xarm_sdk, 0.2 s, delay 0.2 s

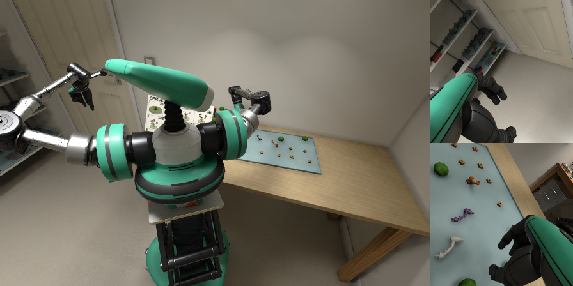R 462 -465 99, -2 1 -100, -98 -19 1, 16, tips 15 25 124, 15 69 125, 7 43 74, -10 40 66, -21 39 59. L 475 368 331, 0 0 -100, -85 -53 0, 45, tips 15 -16 124, 24 -76 125, 6 -77 125, -10 -40 66, -21 -39 59. Base. Camera -538 44 835, 74 -24 -63, -28 -96 3
right.set_servo_cartesian([462.3, -465.1, 98.9, 179.2, 0.5, -79.2])
right.set_gripper_position(144)
right.move_thumb(14.9, 24.6, 124.2)
right.move_index(15.1, 68.8, 125.1)
right.move_middle(6.6, 43.1, 74.1)
right.move_ring(-9.8, 40.2, 66.1)
right.move_little(-21.4, 39.1, 59.4)
left.set_servo_cartesian([475.3, 368.4, 331.2, -179.9, 0.3, -58.0])
left.set_gripper_position(402)
left.move_thumb(15.3, -16.4, 124.1)
left.move_index(23.8, -76.4, 125.0)
left.move_middle(6.3, -77.0, 125.1)
left.move_ring(-10.2, -40.3, 66.0)
left.move_little(-21.2, -38.7, 59.3)
base.move(0.0, 0.0, 0.0)

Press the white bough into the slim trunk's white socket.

right.set_servo_cartesian([457.6, -522.7, 71.0, 179.9, 0.0, -46.2])
right.set_gripper_position(142)
right.move_thumb(14.8, 24.5, 124.2)
right.move_index(15.0, 68.5, 125.0)
right.move_middle(6.5, 43.4, 73.7)
right.move_ring(-9.8, 40.2, 66.2)
right.move_little(-21.0, 39.5, 58.7)
left.set_servo_cartesian([475.2, 368.5, 330.9, -179.9, 0.3, -58.0])
left.set_gripper_position(403)
left.move_thumb(15.3, -15.9, 123.8)
left.move_index(23.8, -76.1, 125.0)
left.move_ring(-10.2, -40.3, 66.1)
left.move_little(-20.9, -38.8, 59.3)
